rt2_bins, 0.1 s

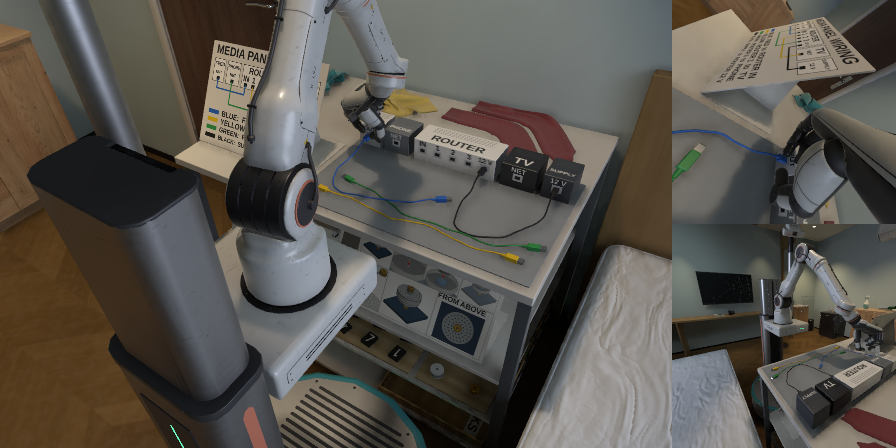R 650 209 71, 30 -6 -95, 31 95 4, 10, tips 24 44 154, 25 90 157, 9 61 105, -14 57 94, -30 56 85. Base. Camera -374 -469 797, 59 48 -65, 58 -81 -8

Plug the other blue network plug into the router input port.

0 126 123 130 129 131 115 236 128 128 128 128 128 128 128 128 128 128 128 128 128 128 128 128 128 128
